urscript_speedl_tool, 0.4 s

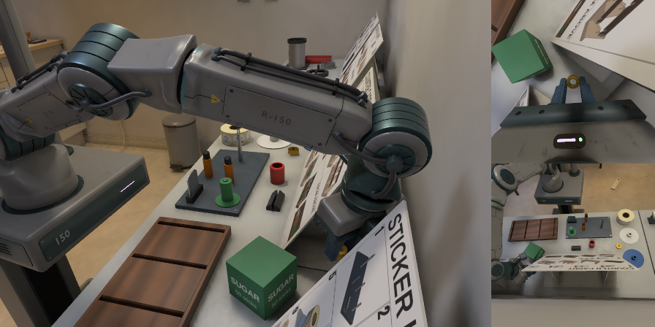R 124 378 400, -12 96 27, 90 -1 44, 25. Camera 1235, -3 48 88, 100 6 0

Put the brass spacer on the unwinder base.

speedl(in_tool([0.021, -0.019, -0.013, -0.20, 0.00, 0.67]), a=5)
rq_move(255)
